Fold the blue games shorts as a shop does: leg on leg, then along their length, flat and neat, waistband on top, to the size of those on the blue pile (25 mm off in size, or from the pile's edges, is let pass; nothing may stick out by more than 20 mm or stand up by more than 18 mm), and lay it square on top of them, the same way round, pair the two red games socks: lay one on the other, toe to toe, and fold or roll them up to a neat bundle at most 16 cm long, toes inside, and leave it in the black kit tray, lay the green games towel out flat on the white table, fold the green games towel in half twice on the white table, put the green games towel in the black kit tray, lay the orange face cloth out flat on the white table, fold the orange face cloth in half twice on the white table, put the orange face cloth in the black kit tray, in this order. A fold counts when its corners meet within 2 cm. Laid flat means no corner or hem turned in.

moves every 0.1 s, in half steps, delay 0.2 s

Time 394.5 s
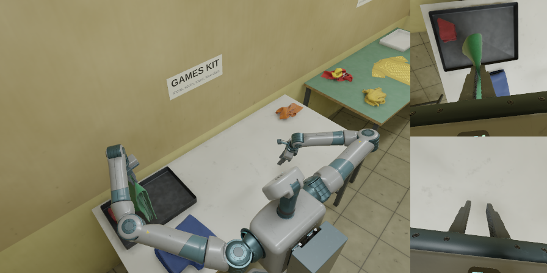C544 R595863562478594527539483591038e688780517 L389806488507599514578486561009e408771403

hold
hold
hold
hold
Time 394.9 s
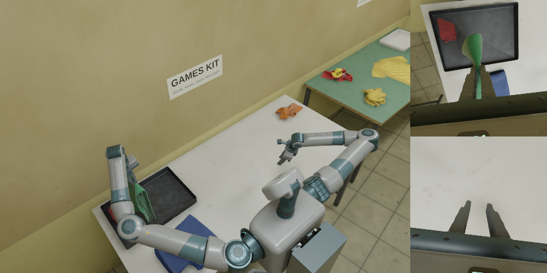C544 R595863562478594527539483591038e688780517 L389806488507599514578486561009e408771403

hold
hold
hold
hold
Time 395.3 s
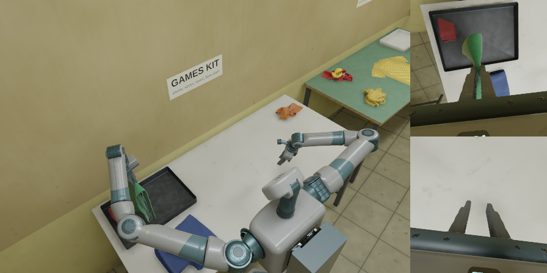C544 R595863562478594527539483591038e688780517 L389806488507599514578486561009e408771403

hold
hold
hold
hold
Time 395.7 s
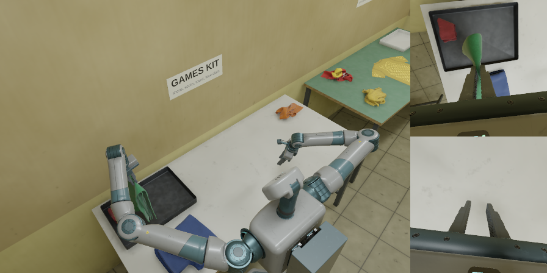C544 R595863562478594527539483591038e688780517 L389806488507599514578486561009e408771403

hold
hold
hold
hold
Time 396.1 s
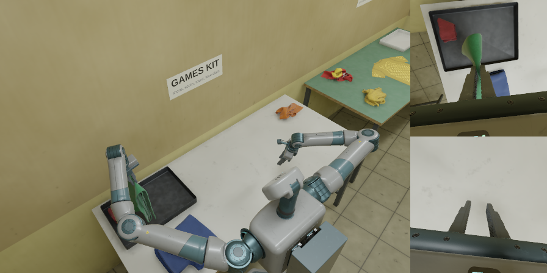C544 R595863562478594527539483591038e688780517 L389806488507599514578486561009e408771403

hold
hold
hold
hold
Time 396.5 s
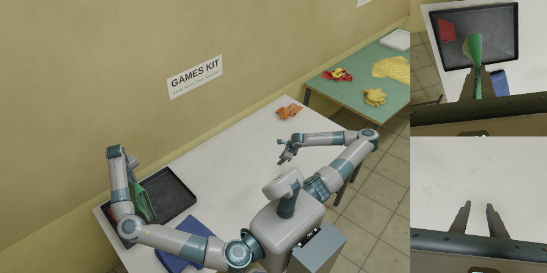C544 R595863562478594527539483591038e688780517 L389806488507599514578486561009e408771403

hold
hold
hold
hold
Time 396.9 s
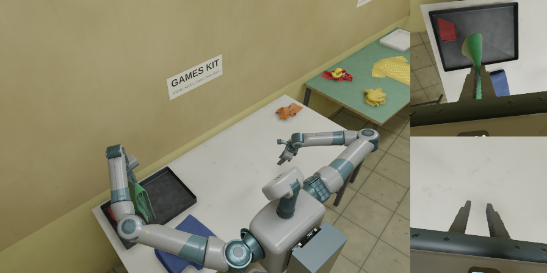C544 R595863562478594527539483591038e688780517 L389806488507599514578486561009e408771403

hold
hold
hold
hold
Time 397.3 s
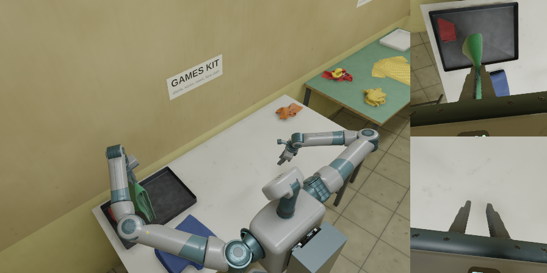C544 R595863562478594527539483591038e688780517 L389806488507599514578486561009e408771403

hold
hold
hold
L497502498501500498500
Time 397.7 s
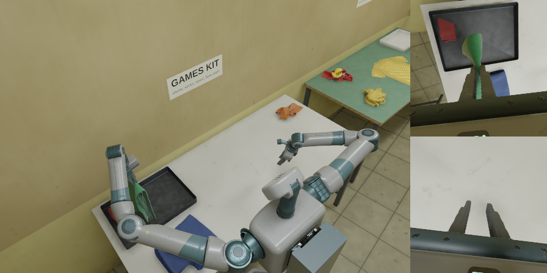C544 R595863562478594527539483591038e688780517 L389806488507599514578486561009e408771403

L492508501502500497500
L482520504504500495500
L474532507508500493500
L470544509509500492500
L469552511512500491500
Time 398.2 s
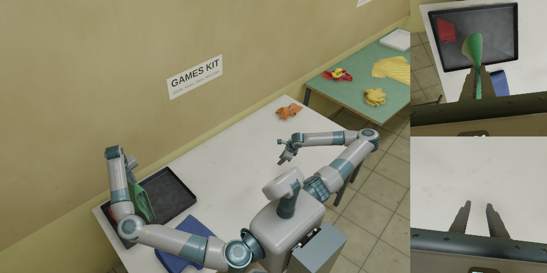C544 R595863562478594527539483591038e688780517 L388808488508599515578484560009e408772403

L473556512513500490500
L479558511511500489500
L487558510511500489500
L493560509510500490500
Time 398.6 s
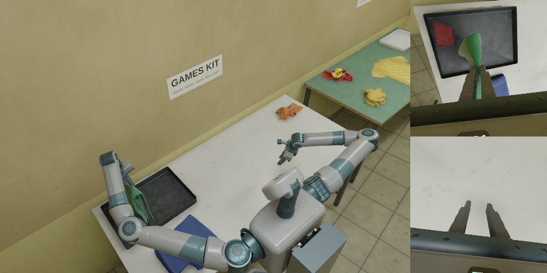C544 R595863562478594527539483591038e688780517 L382818491514597521577476559009e408779403

L499562507509500492500
L505564509508500493500
L513562510e499536502
L517560514e502532501
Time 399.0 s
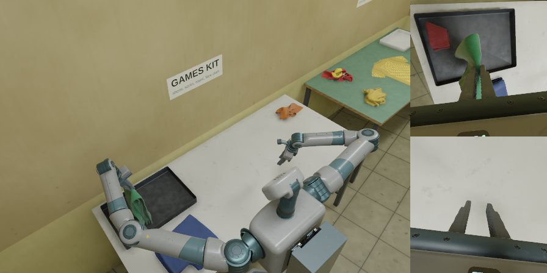C544 R595863562478594527539483591038e688780517 L381828493520595526576469557009e407786403

L523558516e502528504
L529554518
L535552523500500500500
L539550525
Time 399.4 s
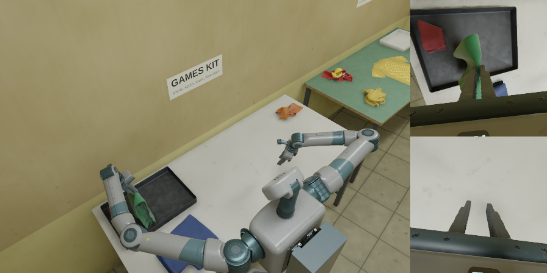C544 R595863562478594527539483591038e688780517 L383838495521594527575467557009e407790402

L542546528499500502500
L542546528
L541546529498500503500
L540546527498500503500
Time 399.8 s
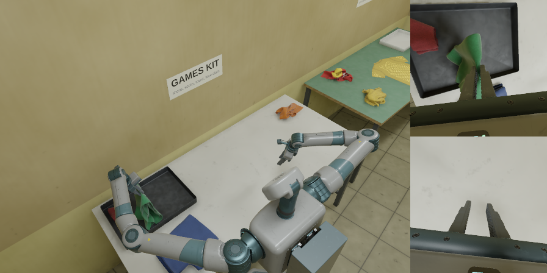C544 R595863562478594527539483591038e688780517 L390848500520594526575468557009e408796404

L539546528496500505500
L540544527496500505500
L540544527495500503500
L540544527
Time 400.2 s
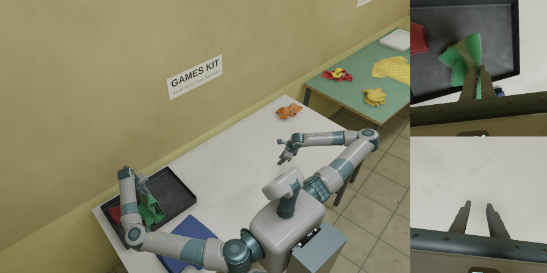C544 R595863562478594527539483591038e688780517 L396855505518595525576470558009e409799407

L537540527496500502500
L533534523498500503500e512510533
L526524518498500503500
L518516509
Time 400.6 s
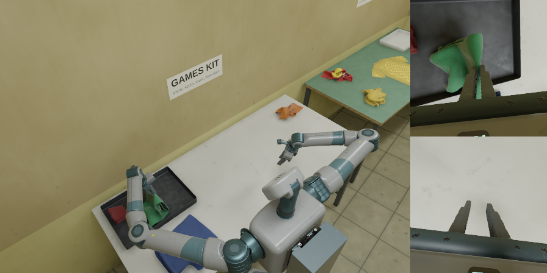C544 R595863562478594527539483591038e688780517 L403863510517596522577473558009e412802412

L510506503499500502500
hold
hold
hold
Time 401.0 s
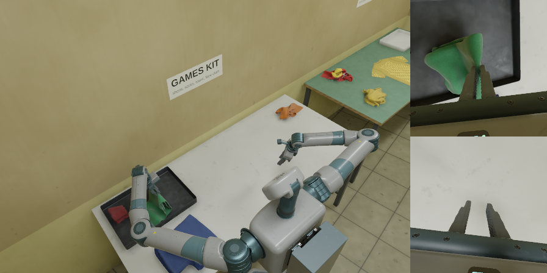C544 R595863562478594527539483591038e688780517 L406866513515597521577475559009e413803415

hold
L500498497
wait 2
L500494497
L498486496499500502500
L495472496499500504500
L491458495498500506500
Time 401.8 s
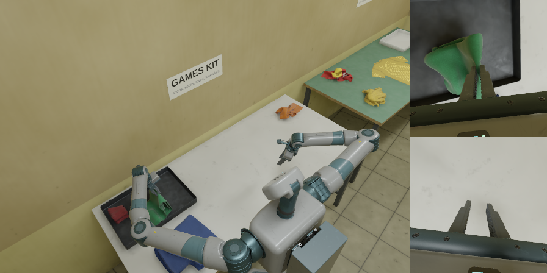C544 R595863562478594527539483591038e688780517 L406866513515597520577476559009e413803415

L487446494497500508500
L485438493497500508500
L483436492497500508500
L482436491498500509500
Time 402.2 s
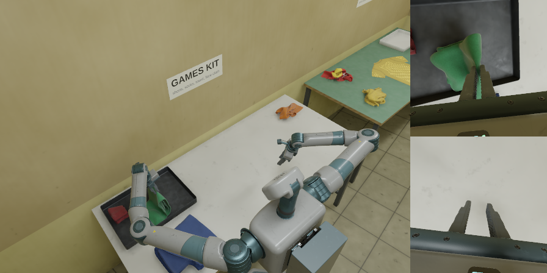C544 R595863562478594527539483591038e688780517 L405861513512597519578478559009e412800415

L479436488497500510500
L477436487497500510500
L476436486495500509500
L474436485495500509500e501454508
